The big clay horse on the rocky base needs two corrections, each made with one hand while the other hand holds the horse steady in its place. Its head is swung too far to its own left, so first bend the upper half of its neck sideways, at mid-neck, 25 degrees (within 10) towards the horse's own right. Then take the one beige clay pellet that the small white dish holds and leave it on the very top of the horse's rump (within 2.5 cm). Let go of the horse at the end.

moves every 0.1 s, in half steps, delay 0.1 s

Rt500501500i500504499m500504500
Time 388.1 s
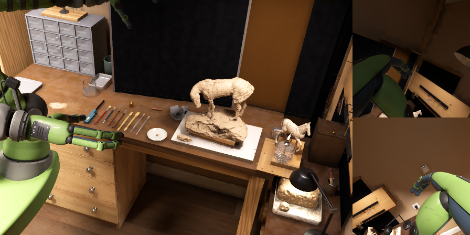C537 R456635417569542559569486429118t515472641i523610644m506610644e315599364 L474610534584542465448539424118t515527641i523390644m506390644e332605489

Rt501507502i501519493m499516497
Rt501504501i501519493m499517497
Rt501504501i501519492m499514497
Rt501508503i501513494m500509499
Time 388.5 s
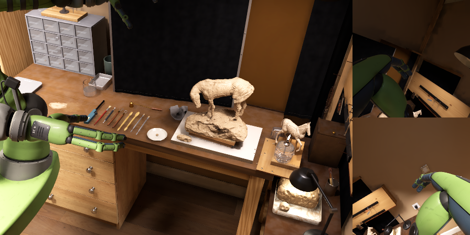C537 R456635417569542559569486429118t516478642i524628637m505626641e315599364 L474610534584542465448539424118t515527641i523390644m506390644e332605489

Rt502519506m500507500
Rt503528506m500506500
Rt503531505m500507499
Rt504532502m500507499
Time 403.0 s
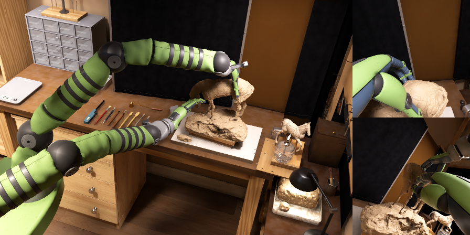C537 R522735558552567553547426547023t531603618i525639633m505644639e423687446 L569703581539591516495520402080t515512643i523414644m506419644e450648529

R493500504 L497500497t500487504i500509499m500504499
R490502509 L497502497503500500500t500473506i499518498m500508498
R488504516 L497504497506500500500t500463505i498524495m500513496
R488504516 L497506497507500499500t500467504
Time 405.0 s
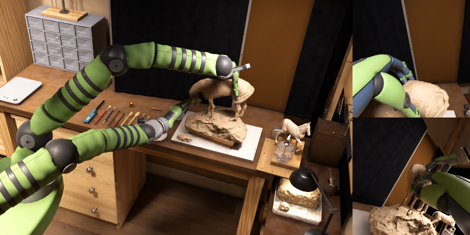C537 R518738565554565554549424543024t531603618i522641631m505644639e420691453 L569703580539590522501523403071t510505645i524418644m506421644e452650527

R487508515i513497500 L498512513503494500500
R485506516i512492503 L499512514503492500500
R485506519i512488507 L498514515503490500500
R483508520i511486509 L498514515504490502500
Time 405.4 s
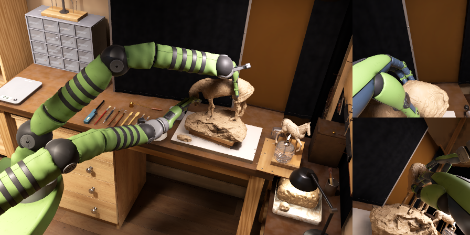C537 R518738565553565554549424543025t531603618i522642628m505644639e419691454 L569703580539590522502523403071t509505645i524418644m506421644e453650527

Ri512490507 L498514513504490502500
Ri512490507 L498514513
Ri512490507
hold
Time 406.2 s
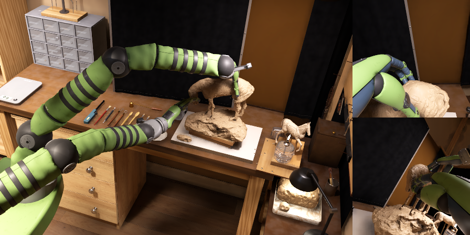C537 R517739567554565554548424543021t531603618i527634636m505644639e419692455 L569703581538590523505523403070t509505645i524418644m506421644e454651526

R493502501i504506494 L497512508t503480504i498513498m500507498
R496496484i502509493 L497504503503500500500t500497501i500502500m500501500
R497488467i501509493 L496498498t500501502i500499500m500499500
R491482451i500508496 Lt500499500i500498500m500498500
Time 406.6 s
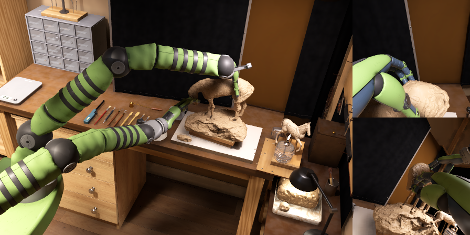C537 R516740565553566553548425545023t531603618i526638631m505644639e419691454 L569703581538590523505523403073t510507645i524418644m506420644e454651526

R481478444i498502500 L493490498500502500500t500499500i500497500m500497500
R466482442i498496504 L486470494499504501500t499503498i500497500m500497500
R459486449i499494504 L476448489497510500500t502508499i500489500m500490500
R462490459i499496503 L470434484494512500500t503516497i499486500m500481499
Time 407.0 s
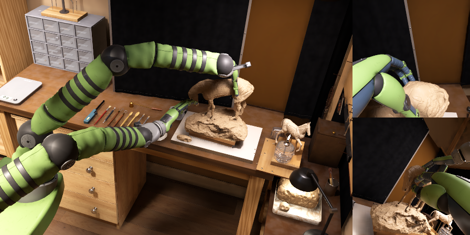C537 R513737557553566553547425547025t531603618i526642630m505644639e421681446 L568701581538590523503523403078t509508645i524414644m506416644e452650526

R472494469 L467432484494514500500t504511498
R482496484i500499501 L471442489496512501500t503507498i499496499m500492499
R490496495 L478458493t502501499m500501500
L487476498499504501500t501497500
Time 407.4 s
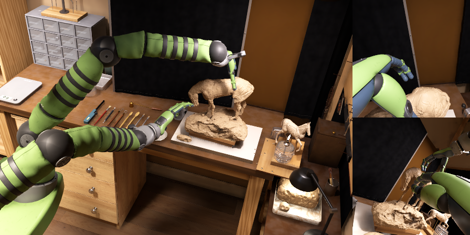C537 R509736552553567553547425547023t531603618i525639632m505644639e420673441 L564690578539590517495521402105t514521643i523402644m506400643e445643528

R497498500 Lt501496499
hold
L496496498
hold
hold
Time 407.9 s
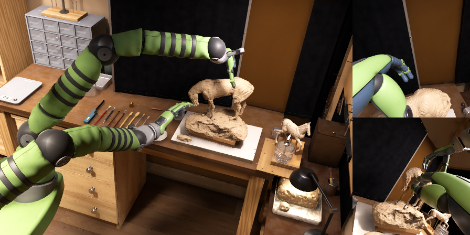C537 R509736552552567553547426547023t531603618i525639632m505644639e420673441 L563688578539591516494520402100t515516642i523402643m506402644e443642528

hold
R494508503493498498500 L479492500499504501500t500498503i500506500m500505500
R490520507486496497500 L455486504500508503500t500488501i500511500m500510500
R482538513478494493500 L423476508500516506500t500486501i500513500m500512500
R476552519471494492500 L399474511501522510500i500513500m500512500
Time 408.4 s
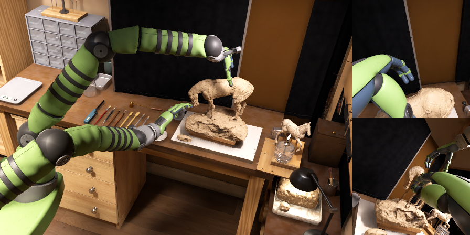C537 R508739553552569550546428552023t531603618i525639632m505644639e419673442 L559687579538591515491520402085t515509645i523410643m506409644e440640529

R475566523466494493500 L380480514501528513500t500497500i500512501m500512500
R472570526465492491500 L373492515501532516500t500497498i500512501m500512500
R478568526466492493500 L373508515499536517500t500495498i500512500m500512500
R486564526471494492500 L378526514499538520500t500494500i500513500m500512500
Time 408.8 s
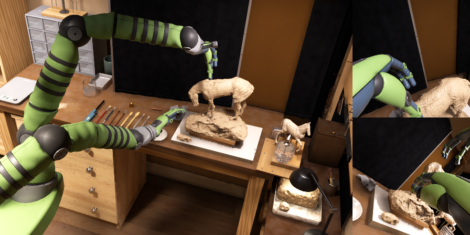C537 R504750556554575538540437567023t531603618i525639632m505644639e415676450 L539685581533594510474519405064t515504645i523426644m506424644e420630535

R506550527478496493500 L385544513499540520500t500490501i500511500m500512500
R523538528486498497500 L395560512499540520500t500488502i500505500m500505500
R538524527493498498500 L405574511501540518500t500488501i500503500m500505500
R544518528 L415586510501540518500t500488501
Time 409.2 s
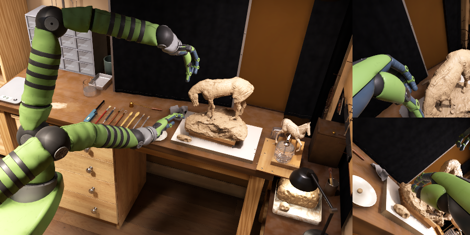C537 R506759561555578530536445575023t531603618i525639632m505644639e413684458 L519694583524597503450515415040t515492646i523437644m506436644e401625541

R540514520 L422598509501540518500t501500500i500502500m500501500
R529514514 L429604508499540520500t500492501i499506498m500504499
R518514508 L433610507499538520500t500498500i500500499m500501500
R513518505 L436610507501538518500t500496500i500498500m501500500
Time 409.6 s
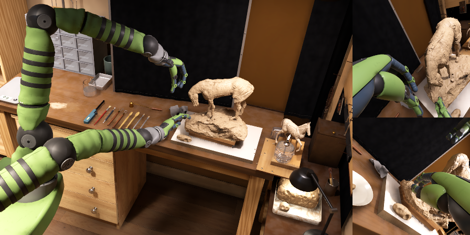C537 R513763564555578529536446576023t531603618i525639632m505644639e415697461 L506711584513599499430508429028t515483647i523442643m506440643e393625542

R508520503 L436610507501538518500t500499500i500499501m500499500
R504518502 L439610507499538517500t500489501i499506499m500503499
R501514501 L446602506501534516500t500499500i500499500m500499500
Rm500497502 L455596504501528513500t500497500i500501500m500501500
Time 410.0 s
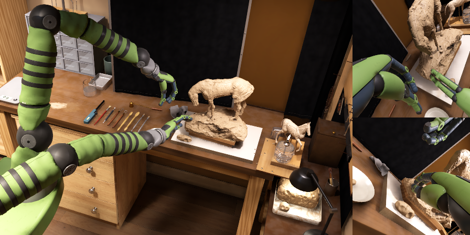C537 R514765565556577530535445576025t531603618i525639632m505647637e416703461 L494731586501600497415499447020t515477648i522443643m506441643e395625544

Rm500493504 L463590501501522510500t500504499i501496501m500498501
Rm499489506 L470588503501518507500
Rm499485508 L477586502500514506500
Rm499483509 L484584501501508504500
